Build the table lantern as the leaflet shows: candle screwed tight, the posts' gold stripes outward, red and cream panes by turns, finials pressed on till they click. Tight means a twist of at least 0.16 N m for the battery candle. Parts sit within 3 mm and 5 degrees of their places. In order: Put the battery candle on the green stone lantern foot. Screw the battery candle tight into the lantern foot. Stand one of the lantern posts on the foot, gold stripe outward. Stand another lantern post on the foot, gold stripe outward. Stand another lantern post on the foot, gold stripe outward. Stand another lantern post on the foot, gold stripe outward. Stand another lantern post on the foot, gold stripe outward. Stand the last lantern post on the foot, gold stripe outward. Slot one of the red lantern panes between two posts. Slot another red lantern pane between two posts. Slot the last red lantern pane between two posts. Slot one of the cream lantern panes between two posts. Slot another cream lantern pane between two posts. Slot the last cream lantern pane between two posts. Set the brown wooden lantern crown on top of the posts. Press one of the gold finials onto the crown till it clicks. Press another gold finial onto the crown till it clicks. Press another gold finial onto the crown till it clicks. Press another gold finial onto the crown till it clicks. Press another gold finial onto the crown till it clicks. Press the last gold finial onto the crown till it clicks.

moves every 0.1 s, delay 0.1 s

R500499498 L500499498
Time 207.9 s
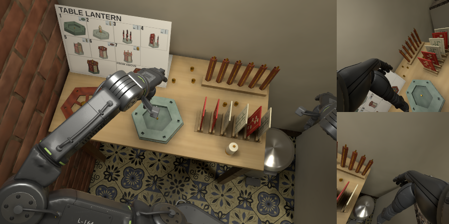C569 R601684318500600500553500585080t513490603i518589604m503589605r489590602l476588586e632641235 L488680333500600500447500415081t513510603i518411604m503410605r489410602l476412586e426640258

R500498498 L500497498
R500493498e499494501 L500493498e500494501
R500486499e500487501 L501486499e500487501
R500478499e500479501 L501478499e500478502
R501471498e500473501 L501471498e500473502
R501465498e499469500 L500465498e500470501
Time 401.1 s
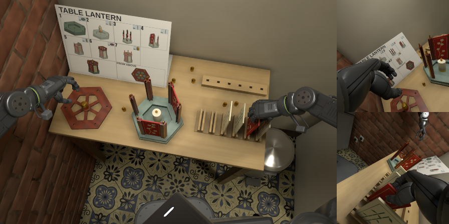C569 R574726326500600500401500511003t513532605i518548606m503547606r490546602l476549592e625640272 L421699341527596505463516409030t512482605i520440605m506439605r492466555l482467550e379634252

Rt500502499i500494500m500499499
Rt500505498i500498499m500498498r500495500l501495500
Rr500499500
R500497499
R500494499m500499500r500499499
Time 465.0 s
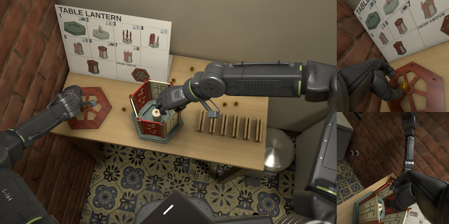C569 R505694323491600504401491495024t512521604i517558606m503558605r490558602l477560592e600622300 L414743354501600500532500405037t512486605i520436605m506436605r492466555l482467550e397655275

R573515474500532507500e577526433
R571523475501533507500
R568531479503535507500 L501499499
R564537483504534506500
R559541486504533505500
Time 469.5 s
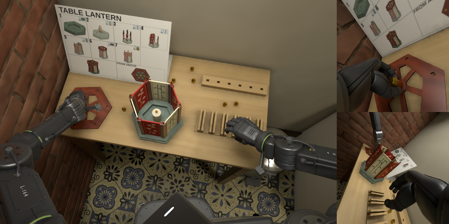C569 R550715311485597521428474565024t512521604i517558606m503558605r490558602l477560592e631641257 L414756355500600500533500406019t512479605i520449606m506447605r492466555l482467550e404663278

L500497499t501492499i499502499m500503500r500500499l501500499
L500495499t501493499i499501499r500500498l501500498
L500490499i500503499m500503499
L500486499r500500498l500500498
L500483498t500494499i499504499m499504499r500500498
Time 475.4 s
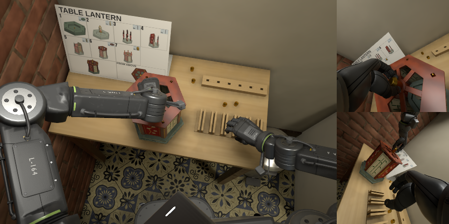C569 R550715311485597521428474565024t512521604i517558606m503558605r490558602l477560592e631641257 L487703341499600503513504401016t512477605i521450605m506448605r491465549l482465544e423627299

L500505499
L500505498
L499505498
L499504498t500494498i499502499m500504498
Lt500498500i500501500m500501500
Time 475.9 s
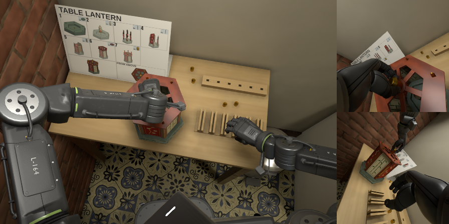C569 R550715311485597521428474565024t512521604i517558606m503558605r490558602l477560592e631641257 L487705341499600503513504401016t512477605i520450605m506448605r491465549l482465544e424628299

Lt500501500i500499500m500499500
Lt500501500i500499500m500499500
Lt500502500i500498500m500498500
Lt500502500i500497500m500498500
Lt500505500i500493500m500494500r500500501l500500501
Lt500509500i500487500m500489500r500502503l500501503
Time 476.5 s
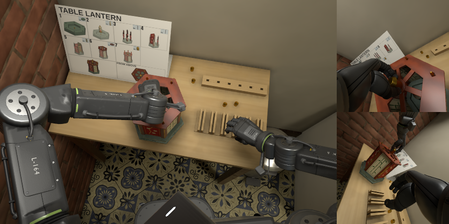C569 R550715311485597521428474565024t512521604i517558606m503558605r490558602l477560592e631641257 L487705341499600503513504401023t512481605i521446605m506444605r491465549l482465544e424629299

Lt501507500
Lt501504500r500502503l501502504
Li499497500r500500502
hold
Lr500500502l500500501
Lt500499500l500500501
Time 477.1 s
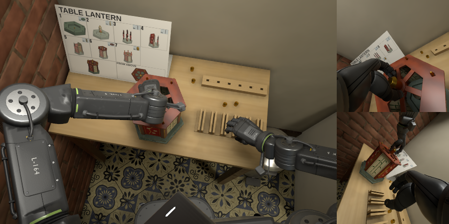C569 R550715311485597521428474565024t512521604i517558606m503558605r490558602l477560592e631641257 L487705341499600503513504401040t513487605i520434606m506435605r491467555l482467550e424629299

Ll500500501
Lr500499501
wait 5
L498500499
hold
hold
hold
hold
L499493499
L499486499
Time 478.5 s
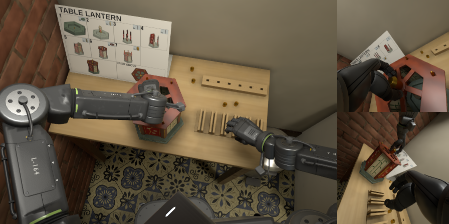C569 R550715311485597521428474565024t512521604i517558606m503558605r490558602l477560592e631641257 L487705341499600503513504401040t513487605i520434606m506435605r491466555l482467550e424629299

L499475500e497483498
L497468504t500497500i500503500m500503500e497478497
L493467514i500502500m500501500
L487471526t500493499i500504499m500503499r500500499l500500499
L480481542t500499500i500501500m500501500r500500501l500500501
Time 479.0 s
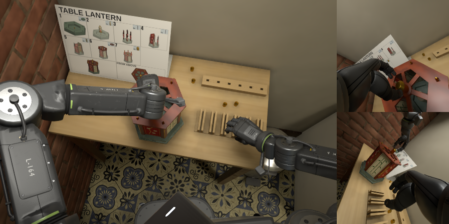C569 R550715311485597521428474565024t512521604i517558606m503558605r490558602l477560592e631641257 L486696343499600504513504401036t513485605i520436606m506436605r491466555l482467550e422622298

L474490556500501500500t500496500i500503500m500503500r500500499l501500500e498499499
L470497566t499500500i500501500m500501500r500500501l500500501e503505502
L467501571t500497500i500502500e509509505
L466502573t500501500m500501500e515515508
L466503574e522519510
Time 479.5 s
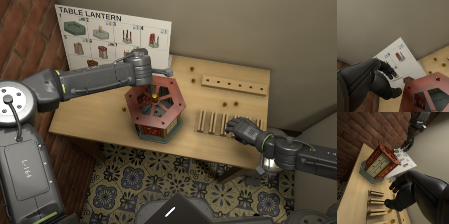C569 R550715311485597521428474565024t512521604i517558606m503558605r490558602l477560592e631641257 L476693366499600502512502401029t513481604i520439605m506439605r492466556l482467550e423623299

L466503573501501499500e529525512
L466505569501503499500e537528513
L467510556501510499500e533533510
L468516538501518500500
L470526513502530500500
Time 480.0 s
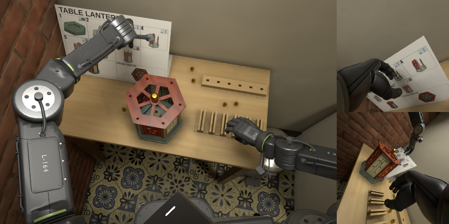C569 R550715311485597521428474565024t512521604i517558606m503558605r490558602l477560592e631641257 L466695391500600501509501400030t513482605i520440605m506440605r492466556l482467550e433631302

L471535491502541500500
L473543472501547500500
R498499498 L476547461501547500500
L482550453501539500500
L488552448501530499500
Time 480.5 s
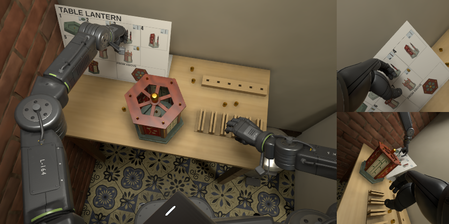C569 R550715311485597521428474565024t512521604i517558606m503558605r490558602l477560592e631641257 L455710388500600501456500410030t513482605i520440605m506440605r492466556l482467550e423647297

L493554443500519499500e463526472
L497556440500512500500
L499557439499507500500
L500557439
L501554444499503499500
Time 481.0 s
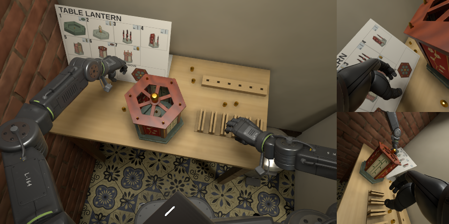C569 R550715310485597521428474565024t512521604i517558606m503558605r490558602l477560592e631641257 L452731367500600502437501423030t513482605i520440605m506440605r492466556l482467550e410656286

L501550452
L501540465499502499500
L501530476
L501518487
hold
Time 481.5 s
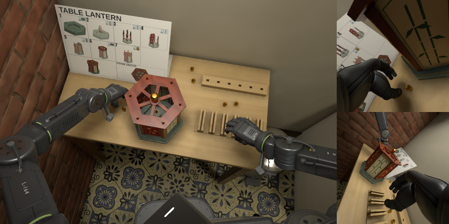C569 R550715311485597521428474565024t512521604i517558606m503558605r490558602l477560592e631641257 L452747352500600501435501424030t513482605i520440605m506440605r492466556l482467550e407663281

L500503497
hold
hold
hold
L500503499
L500508499e506504503
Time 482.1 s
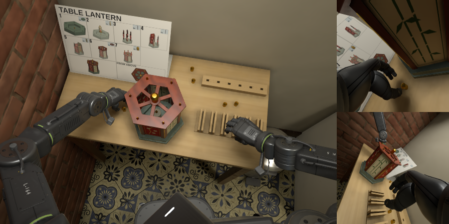C569 R550715311485597521428474565024t512521604i517558606m503558605r490558602l477560592e631641257 L452749352500600500435500424030t513482605i520440605m506440605r492466556l482467550e407663280

L501516499
L501521499
L501524499
L500523499
L500519499
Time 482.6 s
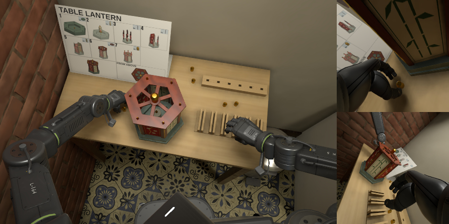C569 R550715311485597521428474565024t512521604i517558606m503558605r490558602l477560592e631641257 L452757352501600500434500424030t513482605i520440605m506440605r492466556l482467550e412669280

L500513499
L500507499
hold
hold
Lt500497500i500503500m500502500
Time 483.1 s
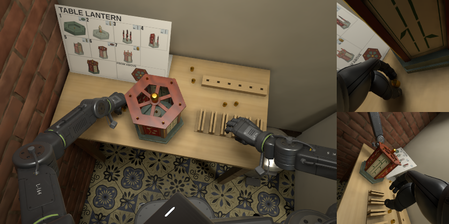C569 R550715311485597521428474565024t512521604i517558606m503558605r490558602l477560592e631641257 L452760352500600500435500424030t513482605i520440605m506440605r492466556l482467550e414672280

Lt500495500i500505500m500504500
Lt500495500i500505500m500504500
Lt500495500i500505500m500504500
Lt500496500i500505500m500504500
Lt500496500i500505500m500504500
Lt500496500i500505500m500504500
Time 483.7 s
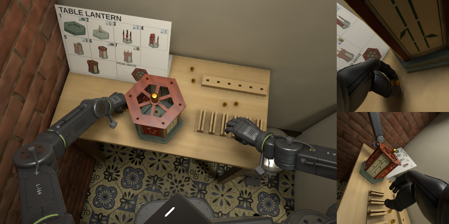C569 R550715311485597521428474565024t512521604i517558606m503558605r490558602l477560592e631641257 L452760352500600500435500424016t513475605i520447605m506446605r492466556l482467550e414672280

Lt500495500i500505500m500504500
Lt499500500i500501500m500504500
Lm500505500
Lt500496499i500504499m500501500
L500498499t501494499m500499500r500500499l501500499
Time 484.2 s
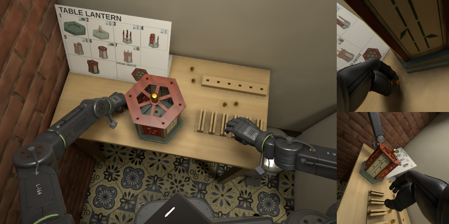C569 R550715311485597521428474565024t512521604i517558606m503558605r490558602l477560592e631641257 L452760352500600500435500424012t512475605i520450606m506451606r492466556l482467550e414672280

L500495499r500500498l501500498
L500490499t501495499i499502499m500500499
L500486499
L499483499i499503499
L500483498
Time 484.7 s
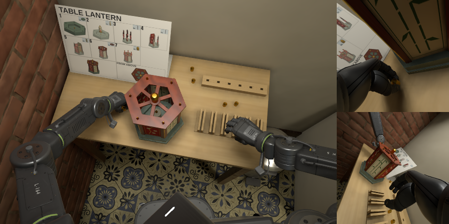C569 R550715311485597521428474565024t512521604i517558606m503558605r490558602l477560592e631641257 L452758352500600500435501424011t512473605i520450606m506449605r492466554l482467549e412669280

L500485499
L500488498
hold
hold
hold
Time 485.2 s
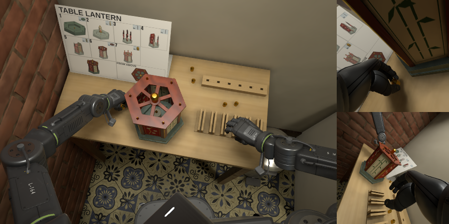C569 R550715311485597521428474565024t512521604i517558606m503558605r490558602l477560592e631641257 L452753352500600500435501424010t512473605i520451606m506449605r492466554l482467549e410666281

hold
hold
L500490499
L501479498e491482504
L502462498
L503448497
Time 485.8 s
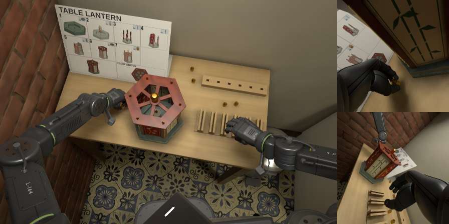C569 R550715311485597521428474565024t512521604i517558606m503558605r490558602l477560592e631641257 L453748352500600501435501424010t512473605i520451606m506449605r492466554l482467549e407662281

L504435496
L505428495
L505423495e477460493
L506422495e481460494
L509424494499500500500
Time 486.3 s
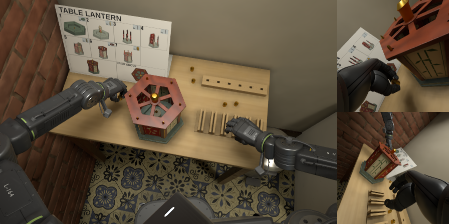C569 R550715311485597521428474565024t512521604i517558606m503558605r490558602l477560592e631641257 L454722351500600501435501424010t512473605i520451606m506449605r492466554l482467549e398647279

L514430491
L521444487
L526459484
L527479484
L523494487
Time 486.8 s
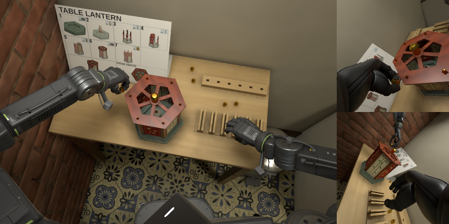C569 R550715310485597521428474565024t512521604i517558606m503558605r490558602l477560592e631641257 L462702346500600500435500424010t512473605i520451606m506449605r492466554l482467549e395638278

L516504491
L509508495499500499500
L503507497
hold
L500501498
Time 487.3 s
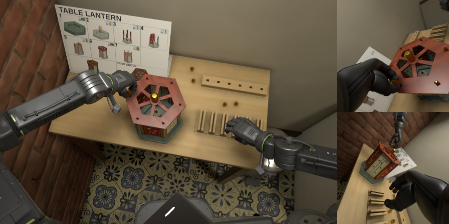C569 R550715311485597521428474565024t512521604i517558606m503558605r490558602l477560592e631641257 L466704344501600499435500424010t512473605i520451606m506449605r492466554l482467549e396639279

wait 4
L499500500
L499501500
L499502500
L499502499
L499503499
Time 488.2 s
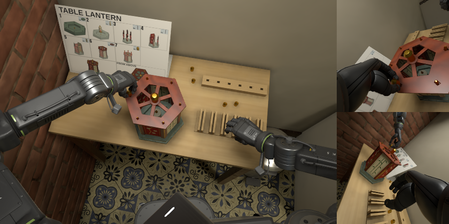C569 R550715311485597521428474565024t512521604i517558606m503558605r490558602l477560592e631641257 L466704345501600499435500424010t512473605i520451606m506449605r492466554l482467549e396639280

L500503499
L500504499
L500504499
hold
L500502499
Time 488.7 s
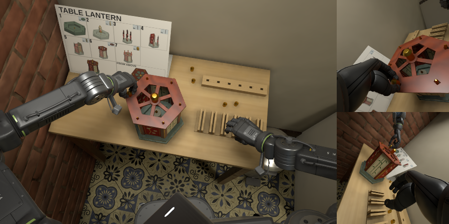C569 R550715311485597521428474565024t512521604i517558606m503558605r490558602l477560592e631641257 L466706345501600499435500424010t512473605i520451606m506449605r492466554l482467549e397640280

hold
hold
hold
L499500499t502494499i499504499m499502500
L499501499t502490497i499506498m499504499r500499498l500499499
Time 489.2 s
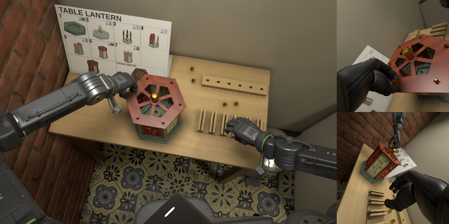C569 R550715311485597521428474565024t512521604i517558606m503558605r490558602l477560592e631641257 L466707345501600499435500424010t512473605i520451606m505449605r492466554l482467549e397640280

L499503499t502488496i499507497m499505498r500500498l500500498
L500504498t502492497i499506498m500503498r500500498
L500505498r500500498l500500498
L500504498t501492498r500500498
L500504499m500503499r500500498l501499498
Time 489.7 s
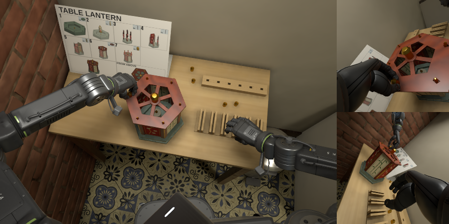C569 R550715311485597521428474565024t512521604i517558606m503558605r490558602l477560592e631641257 L465708345501600499435500424009t513472604i520452605m505450604r492466551l482467546e397641280

hold
L500503499t501490497r500499498l500499498
Lt501489497i498506498m500504499
L499500499
L499498499r500499499l500499499e500496501
L499496499
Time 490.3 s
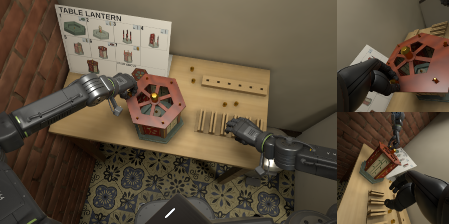C569 R550715310485597521428474565024t512521604i517558606m503558605r490558602l477560592e631641257 L466708345501600499435500424008t513472605i520452605m505450605r492465548l482465543e397641280

L499495499i499506498r500499499
Lt500493498i499505499m500503499
L500496498
Li499505498l500500501
Lt500491497
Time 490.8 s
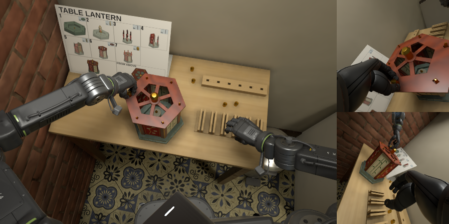C569 R550715311485597521428474565024t512521604i517558606m503558605r490558602l477560592e631641257 L465707345501600499435500424008t513472605i520452606m505450605r492464547l482465543e397640280

Lt500492498
Lr500500501
hold
L499501499
L499502499
hold
L500501499t500494498i499503499m500503499
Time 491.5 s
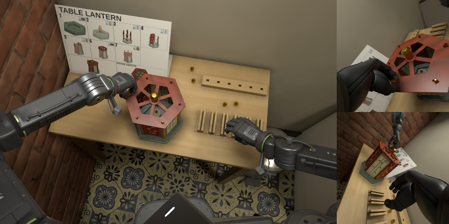C569 R550715311485597521428474565024t512521604i517558606m503558605r490558602l477560592e631641257 L465708345501600499435500424008t513472605i520452605m505450605r492464548l482465544e397640280

Lt500498500i500501500m500501500
Lt500501500i500499500m500499500
Lt500501500i500499500
Lt500502500i500498500m500498500
Lt500502500i500498500m500497500
Lt500505500i500493500m500494500r500500501l500501501
Lt500508500i500490500m500491500r500500503l500502502
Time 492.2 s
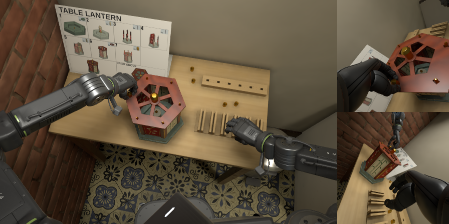C569 R550715311485597521428474565024t512521604i517558606m503558605r490558602l477560592e631641257 L465708345501600499435500424015t513475605i520449606m505447605r492464548l482465544e397640280

Lm500494500l500501502
Lr500502505l501502503
Lr500502503
Lr500501503l501501502
hold
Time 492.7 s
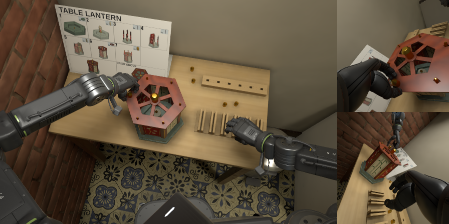C569 R550715311485597521428474565024t512521604i517558606m503558605r490558602l477560592e631641257 L465708345501600499435500424030t513482605i520440606m505440605r492466554l482468548e397640280

Lr500500502l500500501
Ll500500501
Ll500500501
hold
Ll500499501
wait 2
L500494498
L500488498
L500479498
L499473499
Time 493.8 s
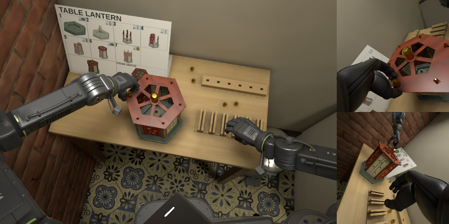C569 R550715311485597521428474565024t512521604i517558606m503558605r490558602l477560592e631641257 L466706345501600499435500424030t513483605i520440606m505440605r492466556l482467550e396639280

L499472499
L499475499
L500483499
hold
hold
